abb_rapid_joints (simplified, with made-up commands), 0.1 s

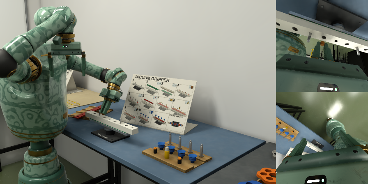R joints 138 77 -89 126 -123 157 -110, 288 -338 388, 0 0 -100, -99 -17 0, 110. L joints 65 31 -69 110 125 -100 -24, 348 29 121, -34 -42 -84, 78 -62 -1, 13. Torso joints 356. Base. Camera 653 -1489 586, -8 97 -23, 100 8 -1
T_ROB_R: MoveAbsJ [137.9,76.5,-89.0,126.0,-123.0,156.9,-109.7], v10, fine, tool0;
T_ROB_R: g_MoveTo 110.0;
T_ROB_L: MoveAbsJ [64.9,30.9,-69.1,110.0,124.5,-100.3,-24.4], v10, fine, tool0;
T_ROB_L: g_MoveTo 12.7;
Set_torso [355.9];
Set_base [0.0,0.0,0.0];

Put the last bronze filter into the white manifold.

T_ROB_L: MoveAbsJ [64.4,31.2,-69.1,109.9,123.8,-100.3,-25.0], v20, fine, tool0;
T_ROB_L: g_MoveTo 0.0;
Set_base [0.0,0.3,0.0];
